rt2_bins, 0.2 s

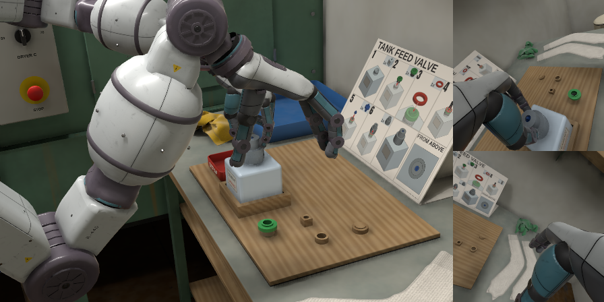R 601 -33 324, 1 0 -100, 100 0 1, 119, tips 21 -13 152, 30 130 154, 6 130 155. L 634 363 167, -1 -2 -100, -87 50 0, 18, tips 21 -29 153, 24 -81 155, 9 -56 81. Base. Camera 388 -864 732, 13 89 -43, 98 -18 -7

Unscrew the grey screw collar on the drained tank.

0 128 128 128 128 128 128 0 128 128 128 128 128 128 128 128 128 128 129 128 129 128 176 248 128 128 128 128 128 128 128 128 128 128 128 128
